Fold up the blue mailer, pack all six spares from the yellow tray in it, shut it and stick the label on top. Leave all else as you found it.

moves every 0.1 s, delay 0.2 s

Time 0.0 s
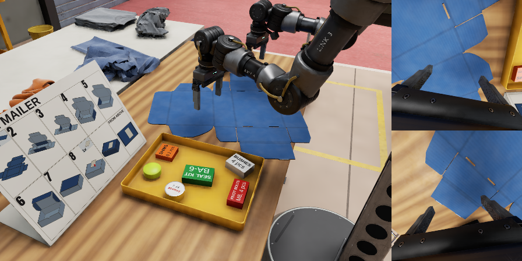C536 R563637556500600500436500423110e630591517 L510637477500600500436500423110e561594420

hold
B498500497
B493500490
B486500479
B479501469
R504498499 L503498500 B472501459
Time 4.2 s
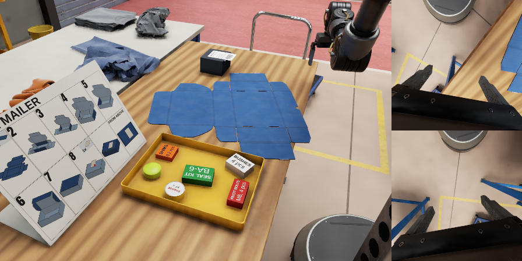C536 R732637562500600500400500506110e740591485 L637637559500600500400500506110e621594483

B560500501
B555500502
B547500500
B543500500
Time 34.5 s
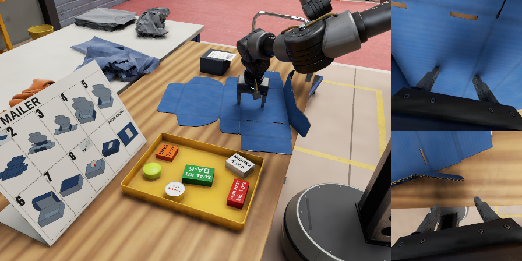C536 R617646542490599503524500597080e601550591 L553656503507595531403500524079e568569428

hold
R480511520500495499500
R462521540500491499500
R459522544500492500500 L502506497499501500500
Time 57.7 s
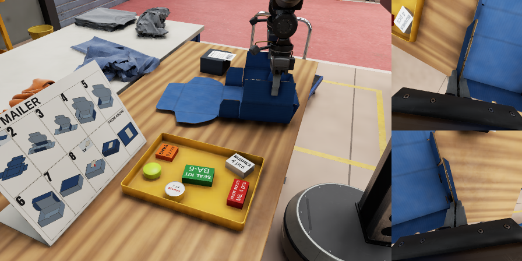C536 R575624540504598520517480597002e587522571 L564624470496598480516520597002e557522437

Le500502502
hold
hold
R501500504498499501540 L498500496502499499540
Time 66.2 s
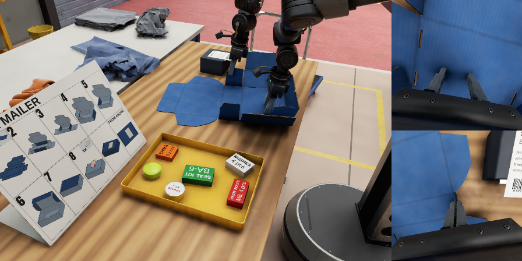C536 R536643543483598502516501599002e588539572 L567656496483598503516500599050e565549448

R513492499501499502500
R518490497501499502500
R521490495501499503500e504488514
R524492494500499503500e504491513 L499507498
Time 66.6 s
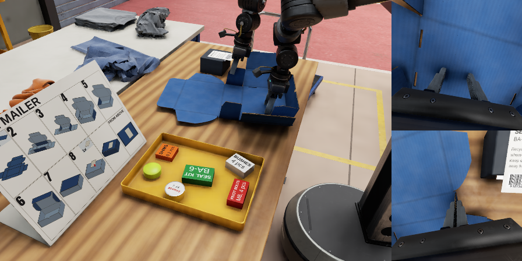C536 R539642544479598503517500599003e589537575 L567656496483599503517500599050e565549448

R526495492500499503500e505493514
R527499491500498503500
R528503491500498503500
R528509491500498503500
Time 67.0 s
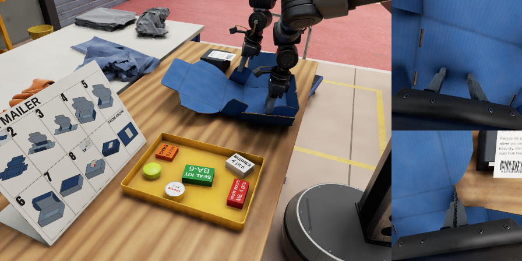C536 R548639542471596506518499598003e591534581 L568656496484599503517500599050e565549448

R527515491499498503500
R524519492499498502500
R519521493499498502507 L498504498
R510518495 L498490495
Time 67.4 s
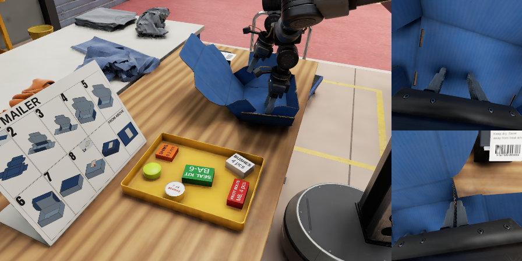C536 R556639541465593507518499598003e592536583 L568656496483599503517500599050e565549448

R503513496 L497472492
R499508498499499498507 L496450493e487460491
L501439492e487452490
L522446492e493460498
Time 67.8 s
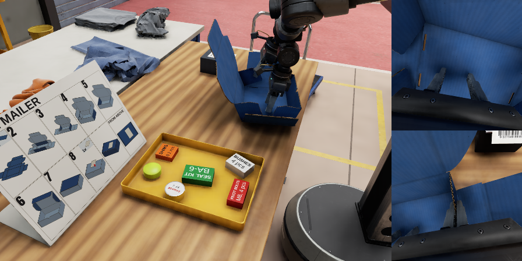C536 R561643539462592506516500599003e594540584 L567652494483598503516500599050e563546447

L543465492e501477510
L561483493e508493524
L565497494e515507534
L555519497e518525533
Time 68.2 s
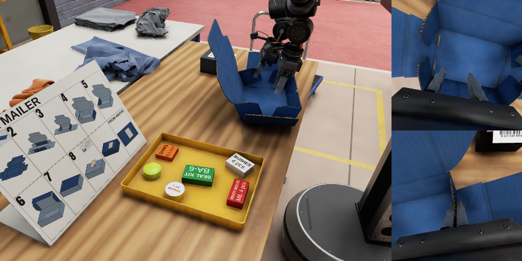C536 R561644539462592506517500599003e593540584 L575632491483598503516500599050e560531445

L538537500e518537525
L512539503
R500506499 L490528504
R503511499500500501500 L477515504
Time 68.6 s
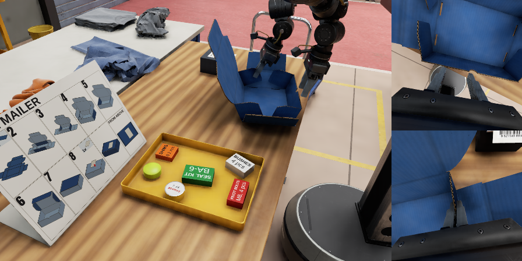C536 R561644539462592506516500599002e593540584 L597637490483598503516500599050e566538457

R507516498501500503500 L476507504
R508520497500499504500 L483503503
R507520498500499504500e509524504
R506518500501499504500e510524505
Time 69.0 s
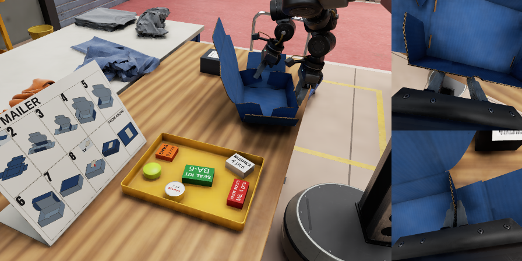C536 R563646538459591507517500599003e594544584 L590645491483598503516500599050e565543453

R504515501501500504500
R501512501501500505500
R500510501501500505500 L501500498
L512498489
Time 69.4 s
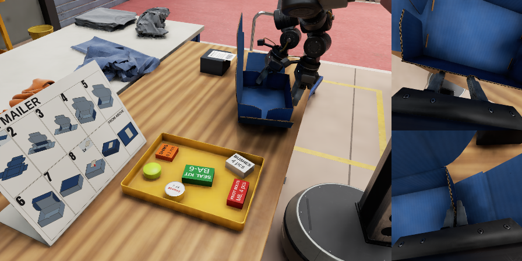C536 R565650538453588507516500599003e597550585 L589645492483598503516500599050e565543453

L522496478
L520492461
L509488445e487492473
L497486436e482488458
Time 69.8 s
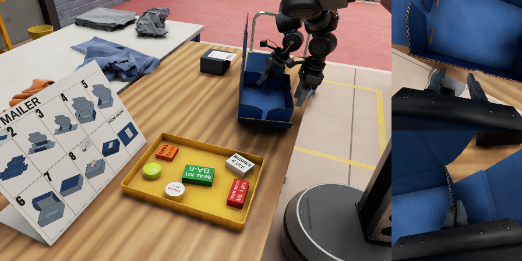C536 R565651538450586508516501599002e598552585 L595644486483598503516500599050e565544451

L491486433e482487448
L489486432e483488438
L487487434e487489428
L480488439502500499500e493488402
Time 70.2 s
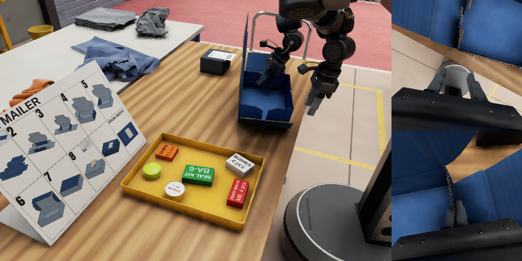C536 R565651538450586508516500599002e598552585 L594638461483598503516500599050e557539432

L472490446505500498500e506487378
L464494462511500497500e524488365
L458498478516500496500e541495374
L452499488520500496500e550499395
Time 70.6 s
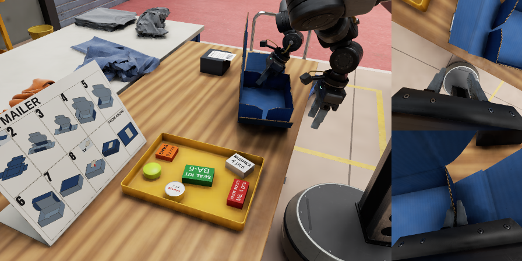C536 R565651538449586507516501599002e598552585 L588634440484599506516497599050e556535401

L445499491524501495500e551501418
L439498491527501495500e544502441
L442497491525501496500e529504466
L452498493521500496500e516504483
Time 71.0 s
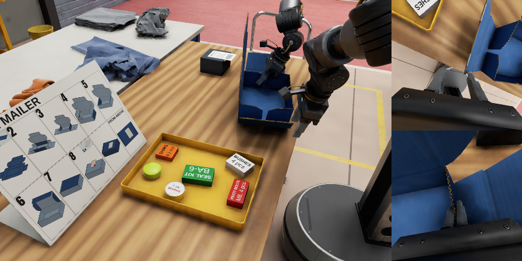C536 R565651538450586508516500599002e598552586 L570633433490595530515472595050e573534359

L472499497512500498500
L489500500505500499500
hold
hold
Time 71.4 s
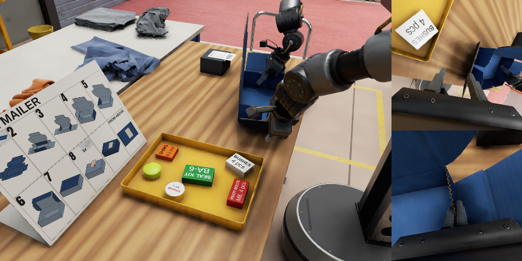C536 R565651538450586508516500599002e598552586 L552632430495583555513446583050e581535350

hold
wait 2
L498501501
hold
hold
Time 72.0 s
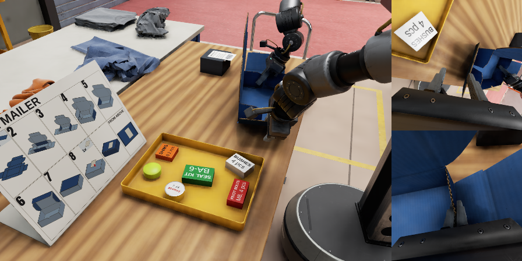C536 R565651538450586508516500599002e598552586 L552632430495583556513445583050e581535350

hold
L494519501504502499500
L490535503508503499500
L494537516511503498500
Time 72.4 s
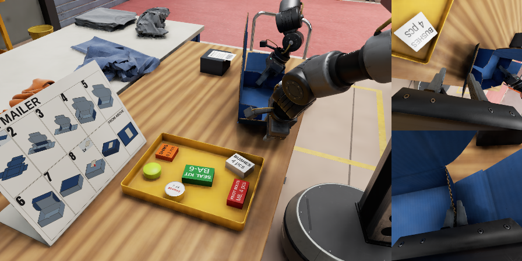C536 R565651538450586508516500599002e598552586 L551632430495583556513445583050e581535350

L500524532512501498500
L506511543513500498500
L508502546514500497500
L508499545517500497500
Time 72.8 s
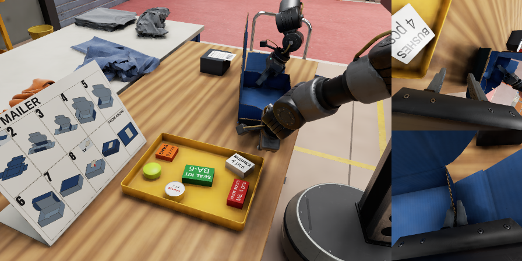C536 R565651538450586508516500599002e598552586 L549644436499575566515435574050e579546356

L508500542518500497500
L508499536514500497500e500521513
L507495531509500498500e497512512
L505490525
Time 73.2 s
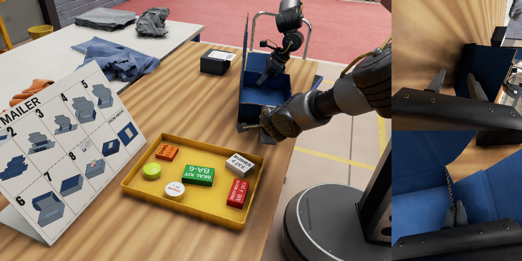C536 R565651538450586508516500599002e598552586 L553645453502559580512420559050e578557361

L504487521
L503486520
L502486520
L502490519
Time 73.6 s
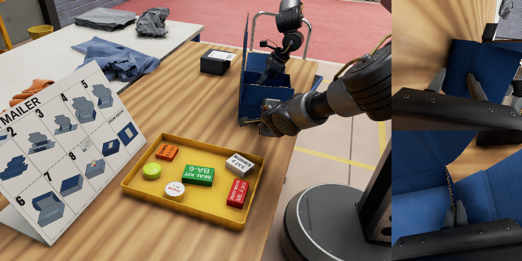C536 R565651538450586507515501599002e598552586 L556641463503553585510415552050e577559365

L502493517
L502496516499500500500
L501498515496500501500
L502501513490499503500
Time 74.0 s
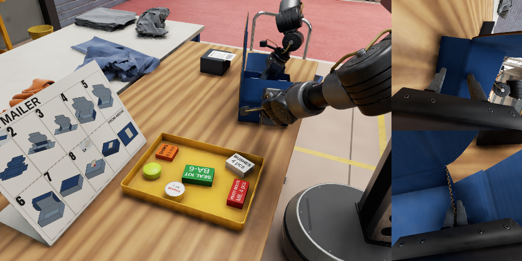C536 R565651538449586507515501599002e598552586 L557637470503553585510416553050e575558367

L501503510484497505500
R499506501501500501500 L501504508481496507500
L500506507480496507500e482485523
L500507506479497508500
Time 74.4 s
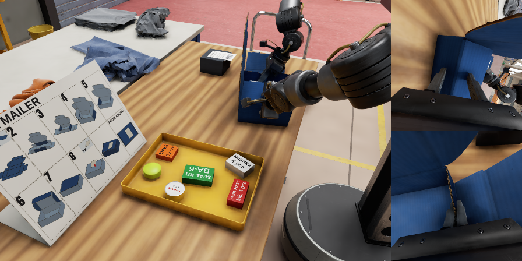C536 R565651538450586508516500599002e598552586 L557636474499562578512422562050e572556370

L500507504479497508500
L500507503480497508500
L499507502480498508500
L499509500479498508500
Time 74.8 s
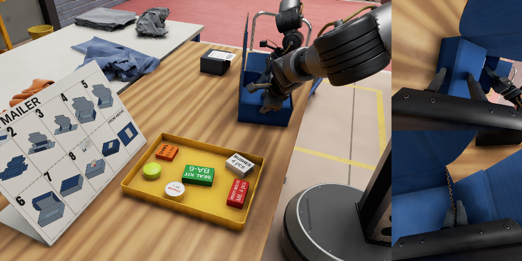C536 R565651538450586508516500599002e598552585 L558638476488580559516443580050e565550380

L498510498479498508500
L498512498480498508500
L497513498482499508500
L498515499483499508500e496500555
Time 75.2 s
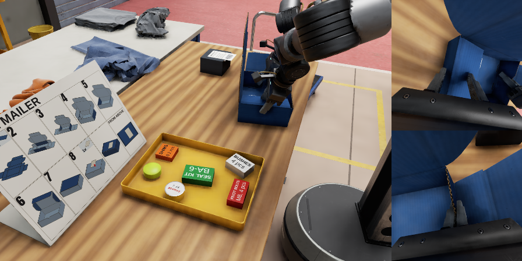C536 R565651538450586508516500599002e598552585 L558640476477590536518467593050e559547396

L498517498483499507500
L498517497484500506500
L498517494486500505500
L498515492491500504500
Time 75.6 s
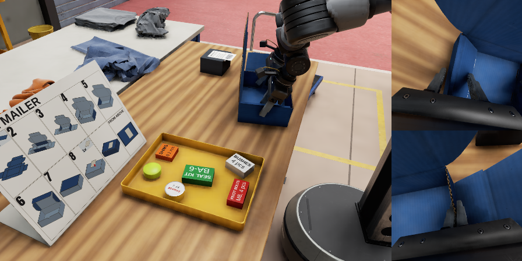C536 R565651538450586508516500599002e598552585 L557646475466593513519493598050e558547421

L498512491495500503500
L499508493
L499504497499500501500
hold
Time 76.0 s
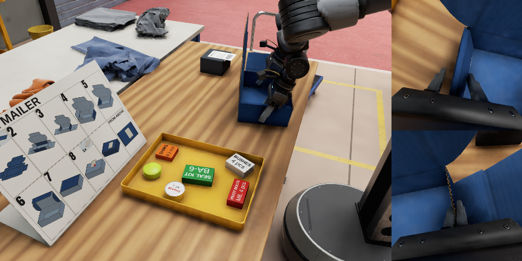C536 R565651538450586508516500599002e598552585 L557651473461592504519504598050e559550425

hold
hold
L499500500501500500460
L499500500503500501460
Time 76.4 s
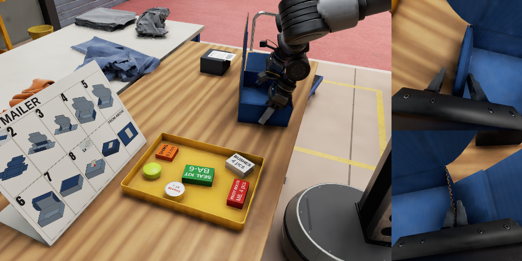C536 R565651538450586508516500599002e598552585 L557651472460592503519505598050e559551426

L499500500504500502460
L499499499504500502460
hold
L499498498
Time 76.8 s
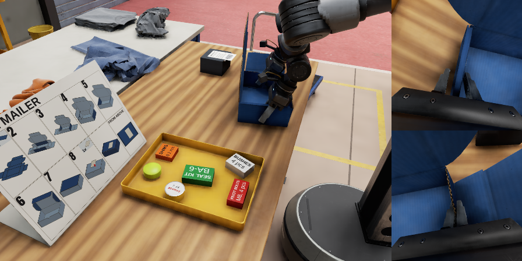C536 R565651538450586508516500599002e598552585 L557651472459591506519502598026e559551424

hold
hold
hold
hold
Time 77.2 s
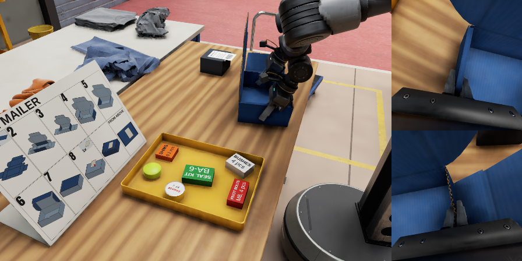C536 R565651538450586508516501599002e598552586 L557651472459591508519500598009e559551422

hold
R500506501501501501514 L498503499501500501506
R500506501501501501507 L498507499501500502500
L498509499
R500506501 L498512499
L498515499
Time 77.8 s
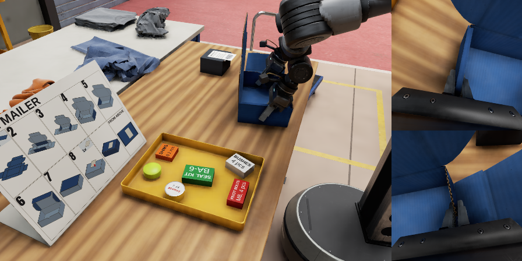C536 R565652538450586508516500599009e598552585 L557651472458590509519500598009e559551422

R500502500 L499517499500500500506
R501488499 L499516499
R502470499e495482503
R503450499e490468502
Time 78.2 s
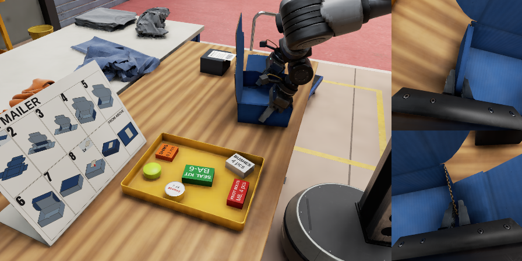C536 R565651538450586509517500599009e598552585 L557652472458590509520500598010e560552422

R505439502499500500500e491457503
R507440513496500497500
R509449527491499492500
R512464543484499487500e557462580
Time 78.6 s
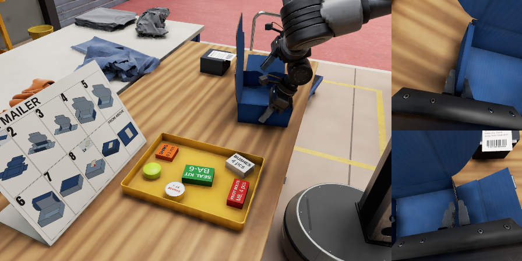C536 R568631538449586507516502599009e595542587 L557653472459591509520500598009e560552421

R513476552478498485500e580474586
R513485555475498484500
R512492556474497485500
R509512551476497490500
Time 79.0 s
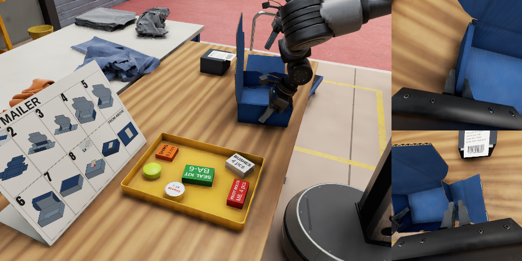C536 R574618555464592487516520597009e613527612 L557653472459591508520500598009e560553421

R507532546479498495500
R505542535483499499500
R503538524487499500500
R501523512
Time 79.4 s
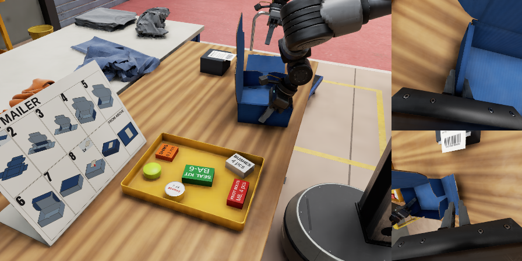C536 R578624574476587458517547587009e640530629 L557653472459591508520500598009e560553421

R500509504498500500500
hold
R498501499500500500500
hold
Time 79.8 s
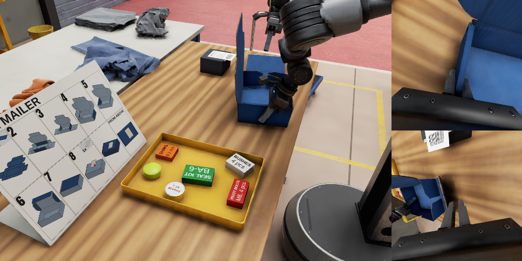C536 R579632578476583450516554582009e643536629 L557653472459591508520500598009e560553421

R497510499498500500540
R498524497494501501540e496514496
R496531488491501502540
R492525475489500502534
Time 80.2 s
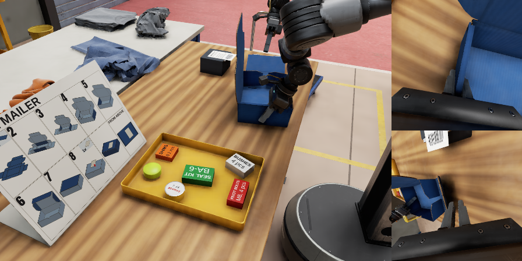C536 R579634578475582448516556581010e643537629 L557653472459591508520500598009e560553421

R489515463487500502500
R490507458486500503500
R491504457485500503500
R491507455483500504500
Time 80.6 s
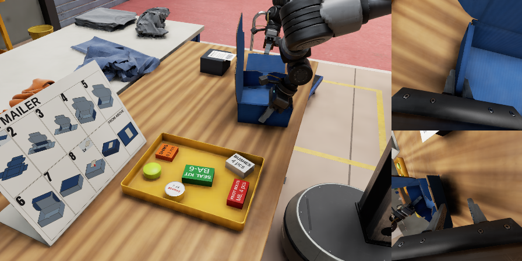C536 R576643566472570434514571569050e639548625 L557653472459591508520500598009e559553421

R490505461484501503500
R492501467488501502500
R493495472494500501500
R494491477
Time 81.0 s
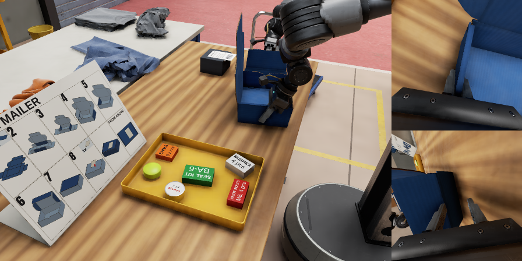C536 R574644552470556422511583555050e637557621 L557653472459591508520500598009e560553421

R494487480
R494486481500500500500
R494488481
R494490481e492497497
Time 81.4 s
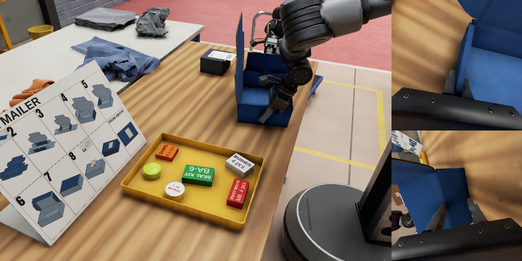C536 R572639542470553421511585552050e635559619 L557653472459591509520500598009e559553421

R494494483e491497496
R495497485502500499500
R496500488508501499500
R497503491514502499500
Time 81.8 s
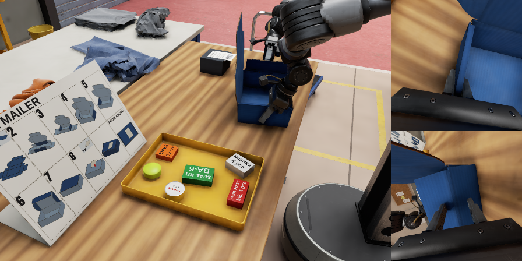C536 R570636536470553421511584552050e633558618 L557653472459591509520500598009e559552421

R497505493519503499500
R497506494521504499500
R497506495521504499500
R498507497521503499500
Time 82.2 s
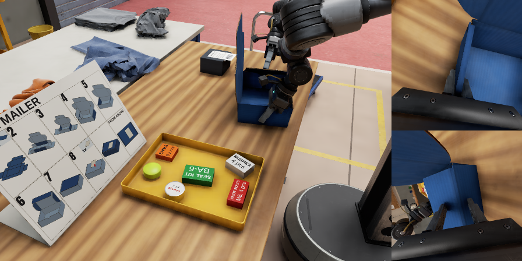C536 R570636533468567433513573567050e629555617 L557653472459591508520500598009e560553421

R498508497522503499500
R498508498522502499500
R498509500522502500500
R499510502522502500500e466491471
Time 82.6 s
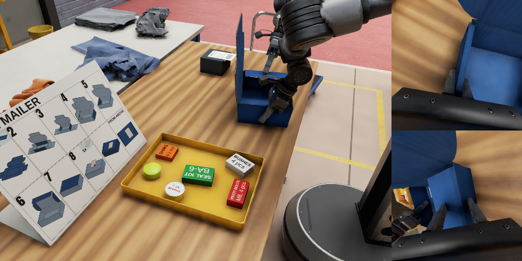C536 R570638532465583456517551584050e620551612 L557653472459591508520500598009e560553421

R499512503522502500500
R498513503521501500500
R498514502519501500500
R498515502518501500500
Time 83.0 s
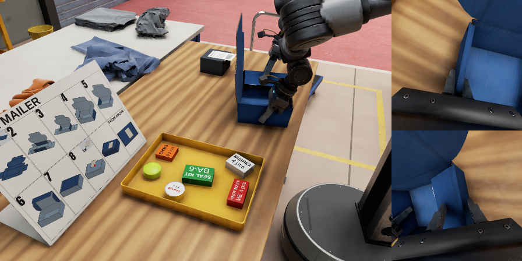C536 R570642532464592485519523595050e605548598 L557653472459591508520500598009e560553421

R498517503517501500500
R499518505515500499500
R499518507512500500500
R500516510509500500500
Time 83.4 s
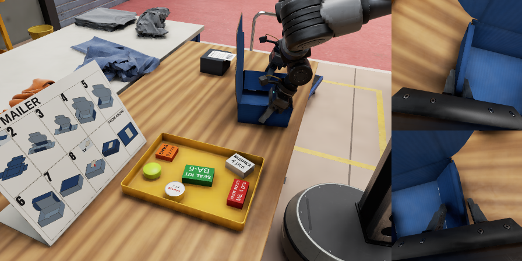C536 R570646532463593503520505598050e598549587 L557653472459591508520500598009e560553421

R501512509505500501500
R500506506
hold
hold
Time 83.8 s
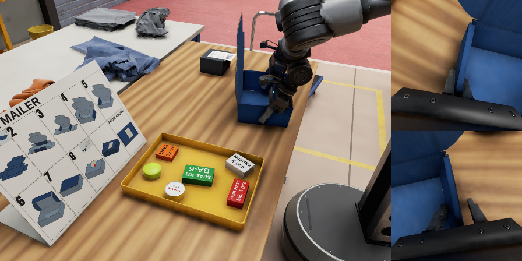C536 R571651535462592512520495598050e596553580 L557653472459591508520500598009e560553421

hold
R498501500499500501460
R498500500498500502460
R498500501497500503460
R498499501497500502460
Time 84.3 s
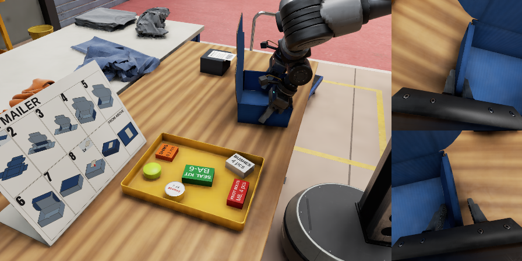C536 R570651535461591511520497598042e596553581 L557653472459591508520500598009e560553421

R498499504499500501472
hold
R498500499
hold
